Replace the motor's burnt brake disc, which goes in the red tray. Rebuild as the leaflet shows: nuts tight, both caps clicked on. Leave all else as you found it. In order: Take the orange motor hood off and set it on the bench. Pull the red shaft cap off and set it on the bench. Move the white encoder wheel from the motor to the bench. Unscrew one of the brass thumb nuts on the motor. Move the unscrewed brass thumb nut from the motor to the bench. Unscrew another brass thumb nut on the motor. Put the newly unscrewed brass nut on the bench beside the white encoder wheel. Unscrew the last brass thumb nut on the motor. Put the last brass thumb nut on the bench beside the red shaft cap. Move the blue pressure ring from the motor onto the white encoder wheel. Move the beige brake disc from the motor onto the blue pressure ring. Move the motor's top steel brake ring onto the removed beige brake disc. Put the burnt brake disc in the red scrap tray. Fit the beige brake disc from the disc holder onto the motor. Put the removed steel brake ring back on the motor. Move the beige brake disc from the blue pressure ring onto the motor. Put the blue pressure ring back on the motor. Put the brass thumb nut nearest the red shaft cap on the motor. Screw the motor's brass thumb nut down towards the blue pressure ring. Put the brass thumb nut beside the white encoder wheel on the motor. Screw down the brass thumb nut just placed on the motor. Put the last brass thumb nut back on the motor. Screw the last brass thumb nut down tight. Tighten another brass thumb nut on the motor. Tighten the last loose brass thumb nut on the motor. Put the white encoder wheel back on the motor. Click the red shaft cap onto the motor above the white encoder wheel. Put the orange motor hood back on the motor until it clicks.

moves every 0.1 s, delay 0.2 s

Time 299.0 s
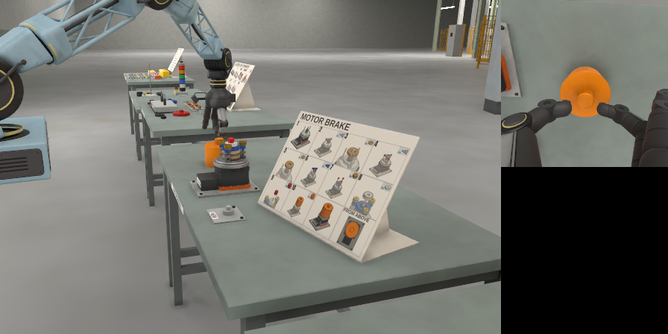C516 R471589665500600499472501596040t500467658i530623659m500530660r470625657e431466571

R500513502
R500516502
R500512501
R500506500
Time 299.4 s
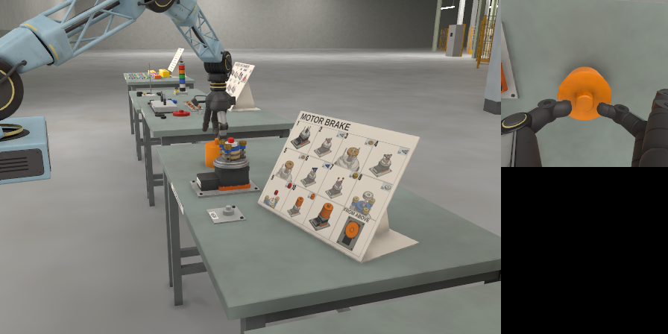C516 R471593666500600499472501596040t500467658i530623659m500530660r470625657e432468572

hold
R500500500
hold
Rt500502500i500502498m500498500
Rt500505500m500495500
R500501499t500505500m500495500
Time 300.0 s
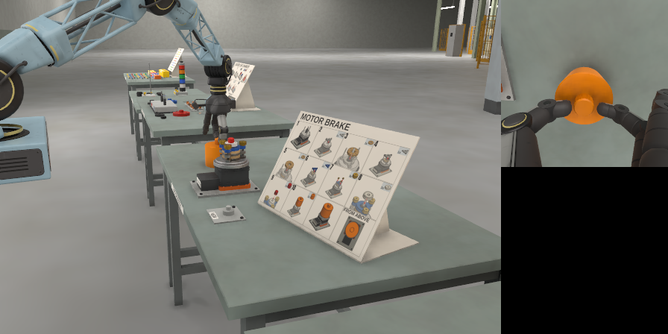C516 R471595666500600499472501596039t500467658i530623659m500530660r470625657e432469573

Rt500504500m500495500
Rt500498500m500495500
Rt500500499m500496498
R500500500t500506497i500499500m500488494r500497503
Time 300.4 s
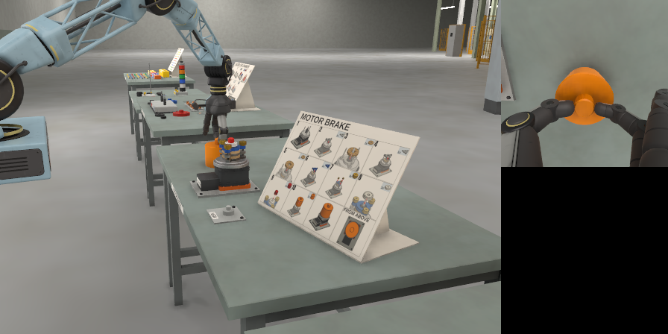C516 R471595666500600499472501596031t500471658i530622660m500525661r470625657e432469573

Rt500513494i500496503m500481490r500493506
Rt500514494i500493505m500479489r500491508
Rt500515493i500494504m500478489r500492506
Ri500496502r500492506
Ri500499500r500493505
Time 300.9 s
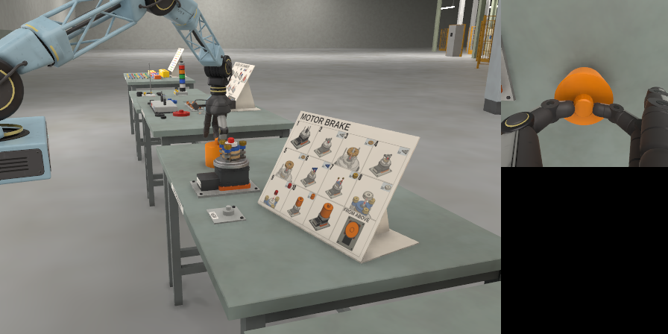C516 R471595666500600499472501596026t500472657i530612668m500522659r470618663e432469573

hold
hold
R500497500
R500489499
R500481499i500505497r500502499
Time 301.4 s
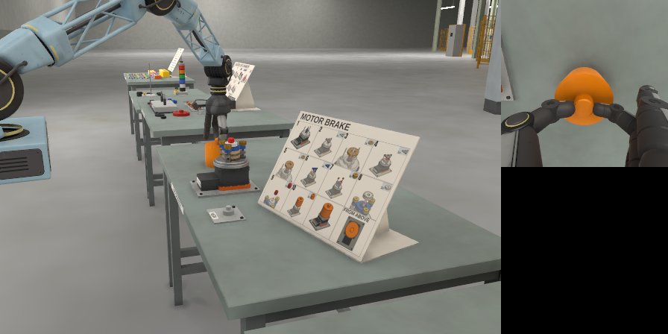C516 R471595666500600499472501596026t500473657i530603673m500523659r470606671e432469573

R500483499
hold
R500499500500500500500
hold
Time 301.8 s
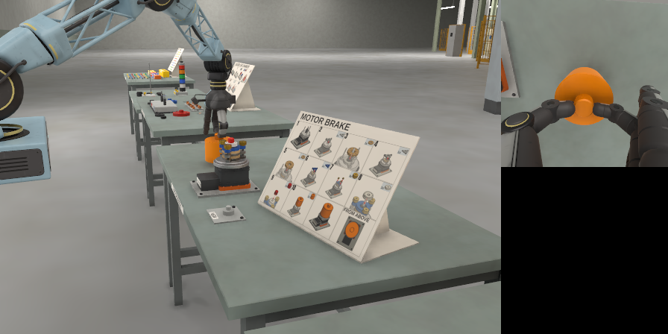C516 R471590665500600500472500596026t500473657i530605672m500523659r470607671e431466571

R500497499
R501486495
R502472490
R505458478
